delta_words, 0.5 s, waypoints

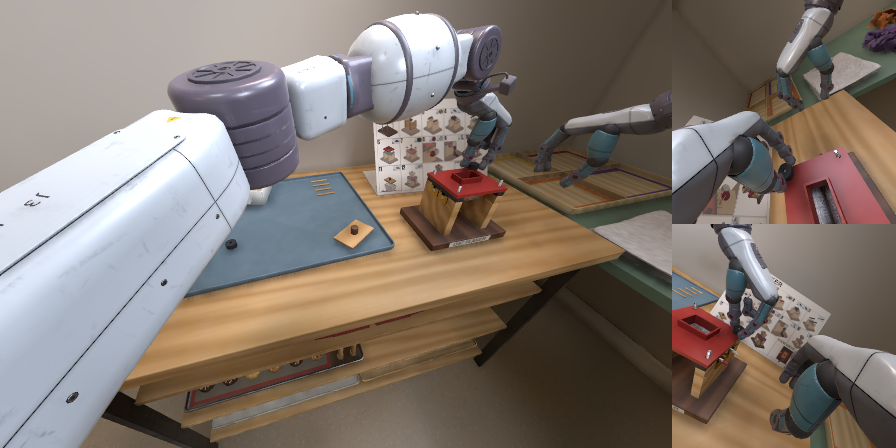R 530 239 501, -6 99 10, -22 -11 97, 45, tips 22 25 153, 29 90 155, 6 91 154. L 363 236 562, 0 100 0, -91 0 -41, 0, tips 7 -44 154, 38 -73 156, 9 -55 88. Camera 406, 0 62 78, 100 0 0

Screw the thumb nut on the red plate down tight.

R right 0 close 1t500499500 L down 1 open 11t505509499i494490499m500500500
